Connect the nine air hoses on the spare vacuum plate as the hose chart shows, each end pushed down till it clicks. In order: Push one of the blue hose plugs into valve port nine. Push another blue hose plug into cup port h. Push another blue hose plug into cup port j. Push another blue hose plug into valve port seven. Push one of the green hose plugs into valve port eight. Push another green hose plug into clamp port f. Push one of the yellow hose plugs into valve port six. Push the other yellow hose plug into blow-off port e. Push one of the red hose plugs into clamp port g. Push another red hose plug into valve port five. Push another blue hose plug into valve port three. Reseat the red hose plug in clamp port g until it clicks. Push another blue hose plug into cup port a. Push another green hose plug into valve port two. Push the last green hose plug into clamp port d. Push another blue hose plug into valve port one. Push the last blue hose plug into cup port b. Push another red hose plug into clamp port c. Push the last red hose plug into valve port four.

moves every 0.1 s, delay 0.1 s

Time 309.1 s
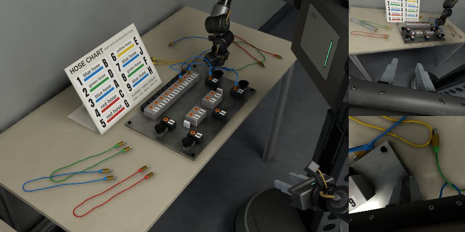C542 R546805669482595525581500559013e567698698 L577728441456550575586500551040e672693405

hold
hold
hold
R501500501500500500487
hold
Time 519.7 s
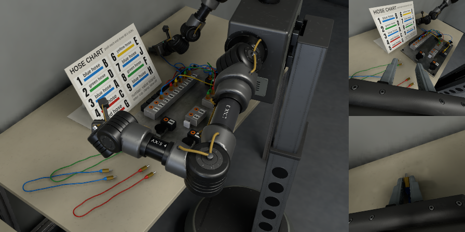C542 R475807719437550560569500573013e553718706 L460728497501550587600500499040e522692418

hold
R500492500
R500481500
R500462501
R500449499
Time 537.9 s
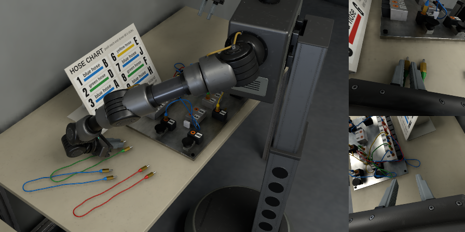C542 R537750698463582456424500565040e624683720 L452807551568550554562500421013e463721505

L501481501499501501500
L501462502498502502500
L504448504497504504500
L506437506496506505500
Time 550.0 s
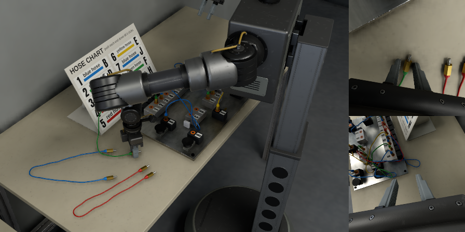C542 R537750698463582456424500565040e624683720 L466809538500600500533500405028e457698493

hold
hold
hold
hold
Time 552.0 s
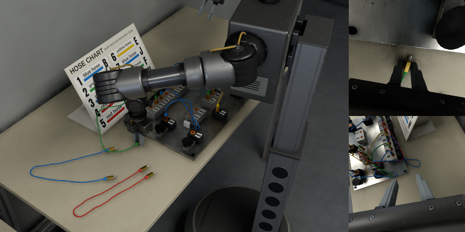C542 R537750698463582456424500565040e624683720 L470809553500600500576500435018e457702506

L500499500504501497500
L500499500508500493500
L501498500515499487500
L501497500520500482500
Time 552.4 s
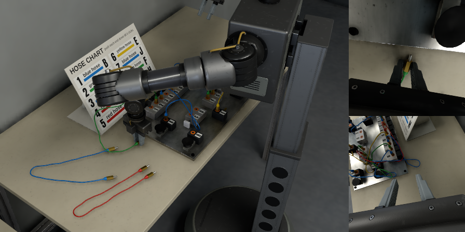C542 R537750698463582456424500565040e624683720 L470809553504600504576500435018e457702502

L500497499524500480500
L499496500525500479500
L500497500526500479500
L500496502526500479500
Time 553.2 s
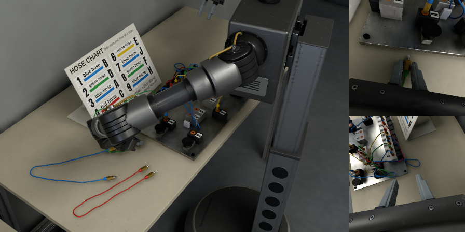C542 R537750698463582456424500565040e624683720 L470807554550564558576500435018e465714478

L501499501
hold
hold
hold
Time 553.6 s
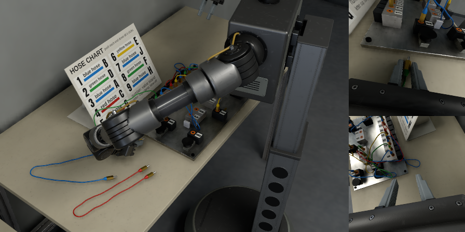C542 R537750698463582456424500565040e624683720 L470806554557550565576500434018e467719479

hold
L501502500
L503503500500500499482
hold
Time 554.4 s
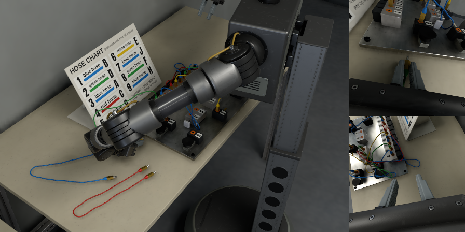C542 R537750698463582456424500565040e624683720 L471807554557550566576500435013e467720479

hold
L501492500
L501481500
L500461500
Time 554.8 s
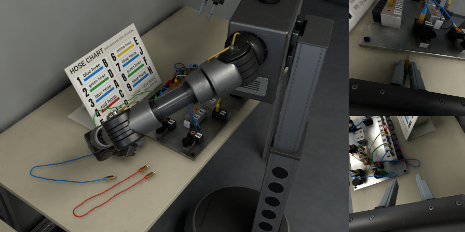C542 R537750698463582456424500565040e624683720 L471806554557550566576500435013e467719479

L500446500
L499434500
L501431501500499500500
L503438504498497502500
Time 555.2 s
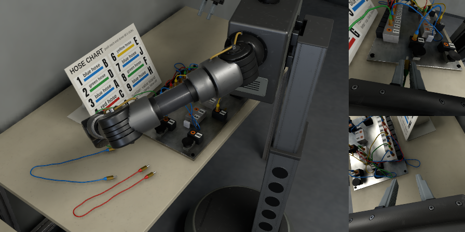C542 R537750698463582456424500565040e624683720 L471787554556550566576500435013e467707469

L507449507495493504500
L513466513490487506500e508477479
L518481517485481509500
L522492521481478510500
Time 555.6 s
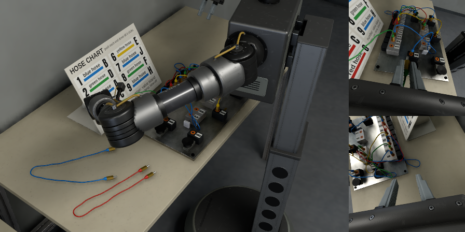C542 R537750698463582456424500565040e624683720 L474767556547558567582500442013e469696459

L523496521480476510500
L524498521478475508500
L524498520477475507500
L524497520477475505500e464470592
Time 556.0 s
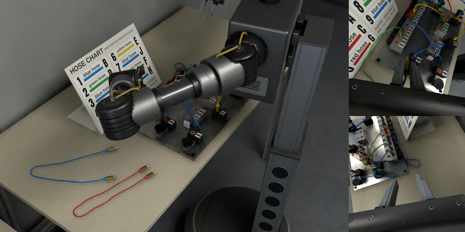C542 R537750698463582456424500565040e624683720 L483764564519579558596499471013e466692465

L524497519477476503500e472458614
L525497519477475501500e486452628
L526497518476475499500e505451629
L528497517475474497500e518460613
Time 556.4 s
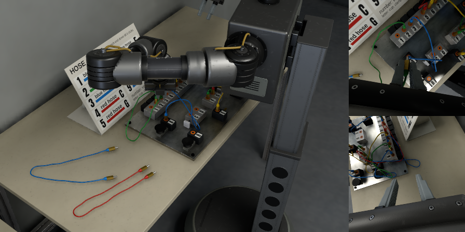C542 R537750698463582456424500565040e624684720 L493763572500594534600499504013e455678505

L529498516475474495500e526472594
L531498517477474493500
L532498517478475490500
L533498518479475488500
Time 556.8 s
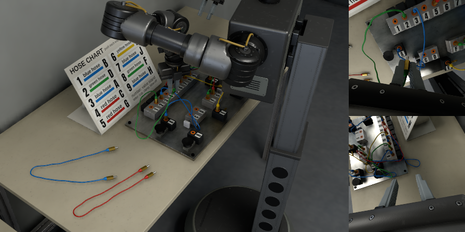C542 R537750698463582456424500565040e624683720 L504762579499600502592500538013e463666543

L534499519480475486500
L534501520482475485500
L533504519484476485500
L528515516487480487500
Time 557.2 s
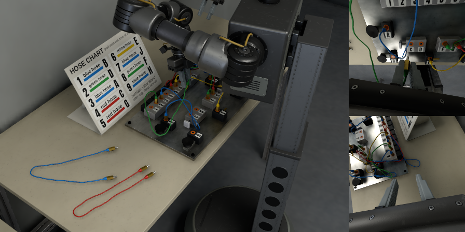C542 R537750698463582456424500565040e624684720 L518762586521595477574500567013e469670557

L521529513491485489500
L512544507496492493500
L506553503499496497500
L501547500
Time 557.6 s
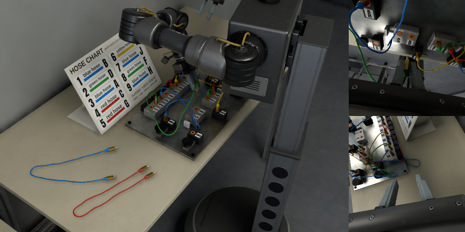C542 R537750698463582456424500565040e624684720 L526772592540587471558500582013e472685562

L500533500
L500517500
hold
L499501499500500500500
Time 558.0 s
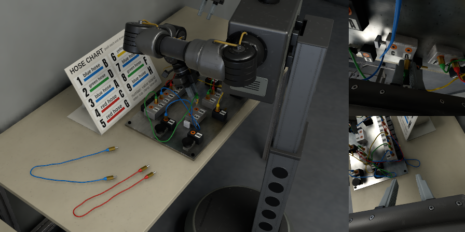C542 R537750698463582456424500565040e624684720 L527787592541587472557500582013e474696564

hold
hold
hold
L500501500
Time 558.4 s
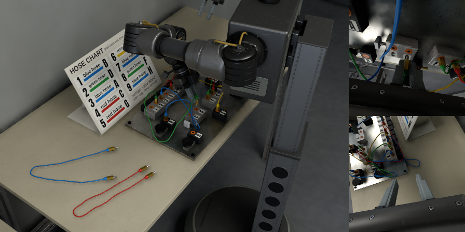C542 R537750698463582456424500565040e624684720 L527787592541587472557500582013e474696563

L500503500
L500505499
L500506499
L500506500
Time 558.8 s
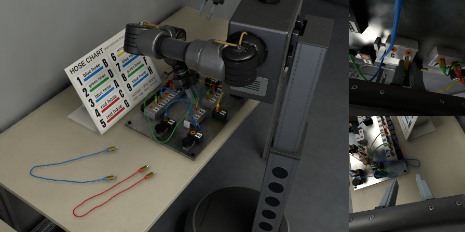C542 R537750698463582456424500565040e624684720 L527788592541587472557500582013e474697564

L500506500
L500505500
L500505500
L500506500
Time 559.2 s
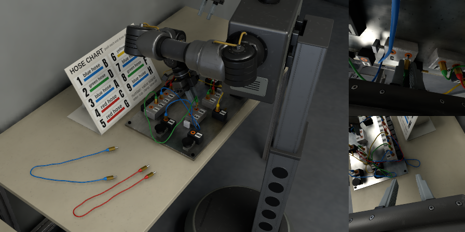C542 R537750698463582456424500565040e624684720 L527791592541587472557500582013e475698564

L500506499
L500506499
L500507499
L499508499
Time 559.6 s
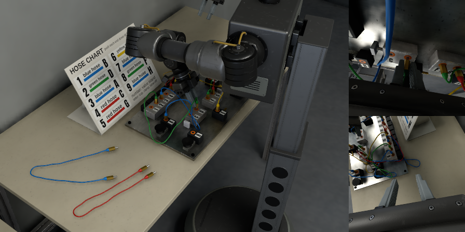C542 R537750698463582456424500565040e624683720 L527792592541586472557500582013e475700564

L499508499
L499507499e503501505
L499509499
L499511499
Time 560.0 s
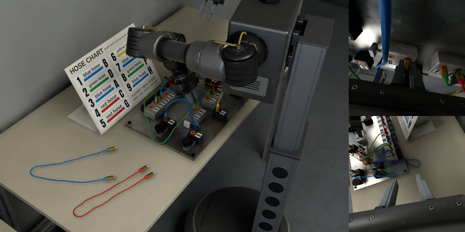C542 R537750698463582456424500565040e624683720 L527794592542586471557500582013e476700564

L499512499
L499509499
hold
hold
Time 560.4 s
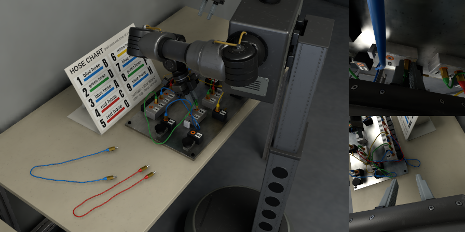C542 R537750698463582456424500565040e624683720 L527795592542586471557500582013e476701565

hold
L499507499
L499504499
L499501499
L499499499
L499498499
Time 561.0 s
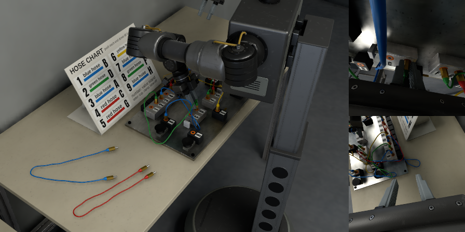C542 R537750698463582456424500565040e624683720 L527795592542586471557500582013e476701565

hold
hold
L500500499500500500500
hold
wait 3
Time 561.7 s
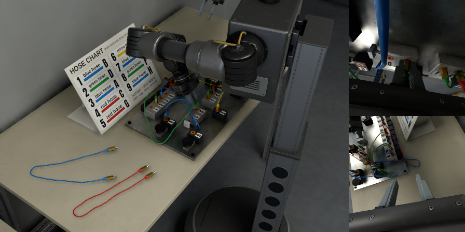C542 R537750698463582456424500565040e624683720 L527795592541587472557499582013e476701564

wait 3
L500500499500500500510
L500500499500500500509
L500500500
hold
L500499501
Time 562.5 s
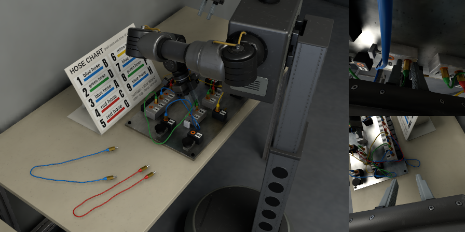C542 R537750698463582456424500565040e624683720 L527795592541587472557499582022e476701564

L497493502
L494486503499500501500
L490476505
L490468506
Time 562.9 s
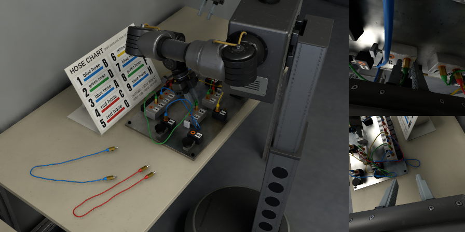C542 R537750698463582456424500565040e624683720 L526792593541587472557500582022e475698565

L490460507
L493456505
L496456502
L499460500
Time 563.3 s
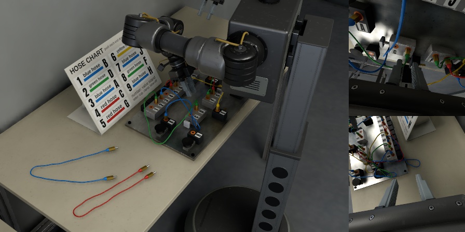C542 R537750698463582456424500565040e624683720 L522778595540587471557501582022e473688564

L500470499
L500480500
L500491500
L500497500
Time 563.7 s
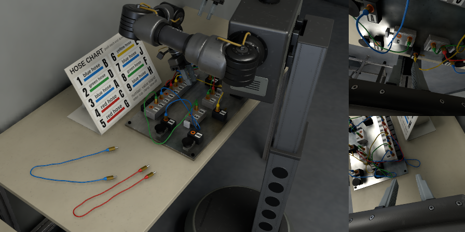C542 R537750698463582456424500565040e624683720 L522765595540587472557501582022e472679562

hold
hold
L492500500501504500518
L482500500502510501500
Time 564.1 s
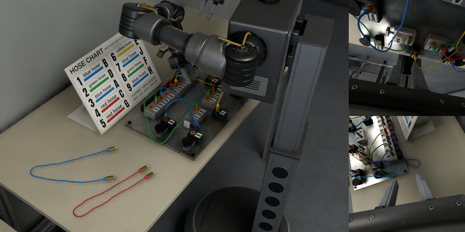C542 R537750698463582456424500565040e624683720 L522764595541587471557501582022e472679562

L467500500503518503500
L455501500504525504500
L444501498505530505500e512472511
L438501495507532505500e509472505
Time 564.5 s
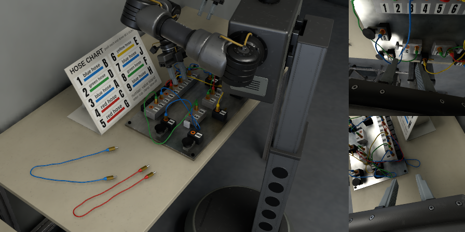C542 R537750698463582456424500565040e624683720 L508765595529589466577500564040e474673565

L435500490508533504500
L434501485508534504500
L437501480508534503500e487489479
L439501475508534502500e481490469
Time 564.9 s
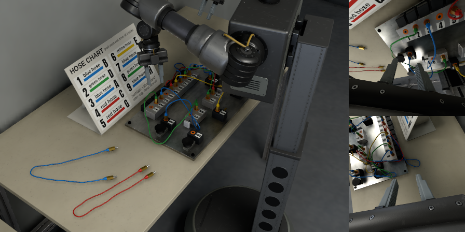C542 R537750698463582456424500565040e624683720 L486765592511593466595499530040e476663565

L444501470508534500500e476493459
L448503466509534500500e473495449
L455512461509534499500e470508441
L461520458508534498500e471518437
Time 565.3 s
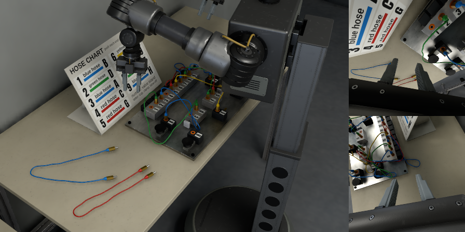C542 R537750698463582456424500565040e624683720 L461766579495597477598500478040e467660549

L468530456507534497500e474530435
L474537455507534496500e479537433
L480542454506533495500e484543430
L485542454506533494500
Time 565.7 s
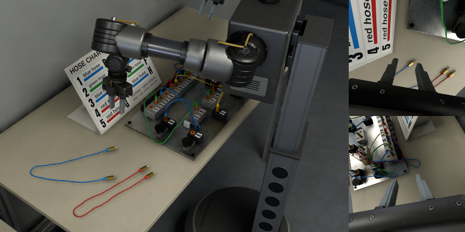C542 R537750698463582456424500565040e624683720 L448779562492599490577500436040e457670524

L490540457505531494500
L493538462504529495500
L496529473503522496500
L498520483502515497500
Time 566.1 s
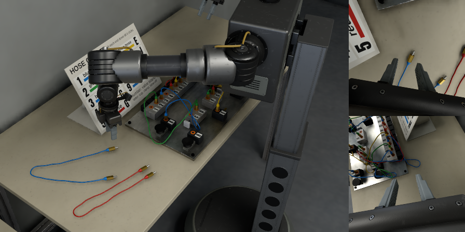C542 R537750698463582456424500565040e624683720 L444794546498600499546500411040e455682504

L500510491
L500503497
hold
L500499500500500500500
hold
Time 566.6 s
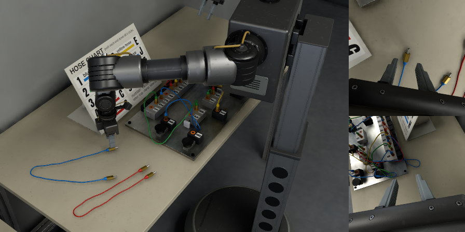C542 R537750698463582456424500565040e624683720 L444798543500600500537500407040e455685500

L500502500500500500488
L500505500
L500509500
L500514501500499500500
L500518501
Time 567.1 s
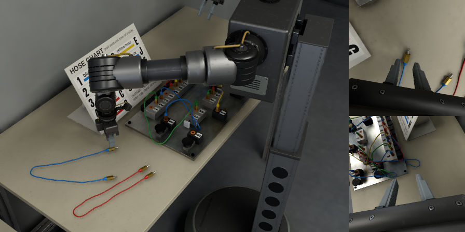C542 R537750698463582456424500565040e624683720 L444800543500600500537500407028e455687500

L500519501500499500500
L500517500
L500512500
L500507500
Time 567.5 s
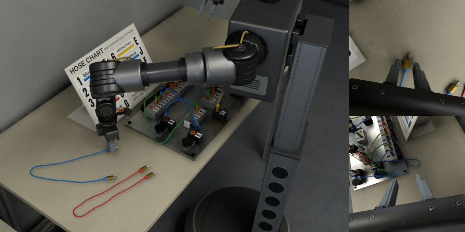C542 R537750698463582456424500565040e624683720 L444807543500600500539500408028e455692502

hold
hold
L501500500
L501500500500500500472
hold
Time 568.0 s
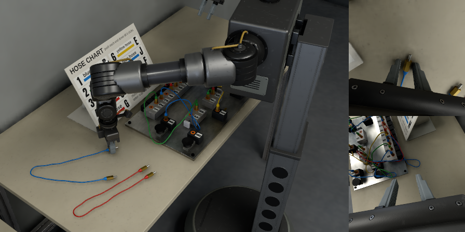C542 R537750698463582456424500565040e624683720 L444808543500600500539500408028e456694503

hold
hold
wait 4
L501495500500499500500
L505490501500496500500
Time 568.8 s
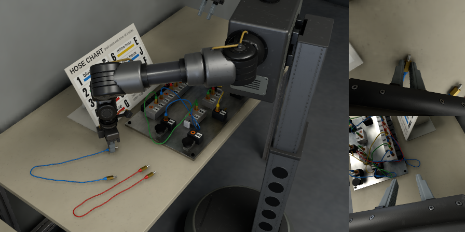C542 R537750698463582456424500565040e624683720 L444808543500600500539500408013e456694503

L515486504500490500500
L526486508500484500500
L537491511500477500500e501506495
L544498512500473500500e502517498
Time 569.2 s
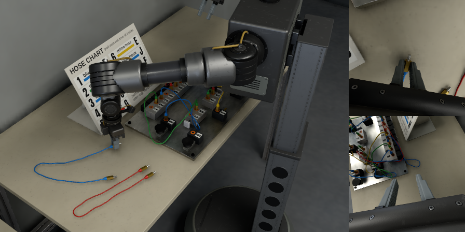C542 R537750698463582456424500565040e624683720 L449804545500600500549500413013e455691501

L542506511500474500500
L534511510500479500500
L522513507500486500500
L512513503500493500510
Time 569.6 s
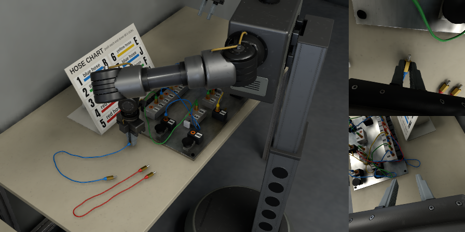C542 R537750698463582456424500565040e624683720 L465805549500600500576500434013e456698502

L504509501500497500505
L501504500
hold
hold
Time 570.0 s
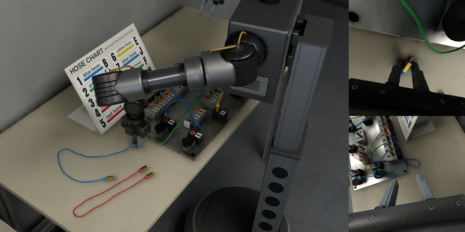C542 R537750698463582456424500565040e624683720 L468809550499600500580500440018e457701503

hold
L500500500501500499500
L500499500504500497500
L500498500509500493500
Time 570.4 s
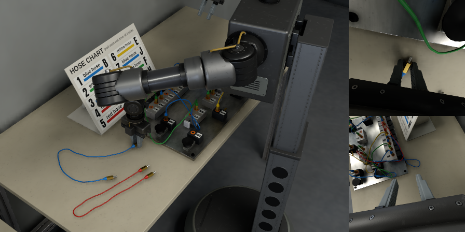C542 R537750698463582456424500565040e624683720 L468809550500600500580500440018e457701503

L501498499515500488500
L501497500521500484500
L500497500525500481500
L499496500527500481500
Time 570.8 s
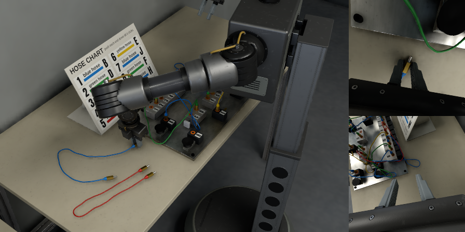C542 R537750698463582456424500565040e624683720 L468808550514597518580499440018e459702489

L500497500527500480500
L500497501527500480500
L500497501526500481500
L500497501525500482500
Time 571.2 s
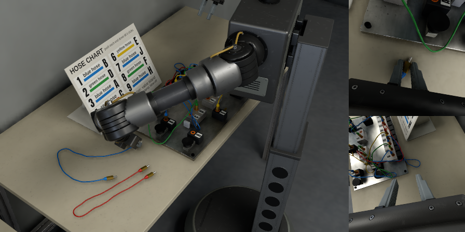C542 R537750698463582456424500565040e624683720 L468807550535582546580499440018e465709475

L500498500520500485500
L500499500514500489500
L500500500508500495500
hold
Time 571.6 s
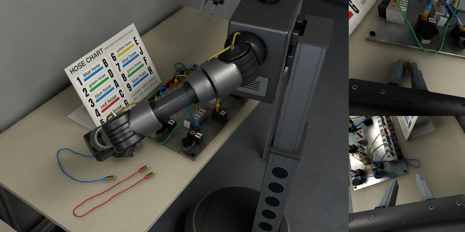C542 R537750698463582456424500565040e624683720 L468806550552553567579500439018e468717475

hold
hold
L500501499
L499503498499500499491
